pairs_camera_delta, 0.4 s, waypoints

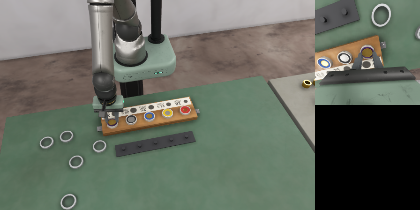R -186 57 1084, -1 64 77, -100 2 -3, 30. Base. Camera 919, 0 -64 -77

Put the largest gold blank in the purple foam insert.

position x=+0 y=-1 z=+3 rotation rx=-0.1 ry=+0.1 rz=+0.2 grip=-9
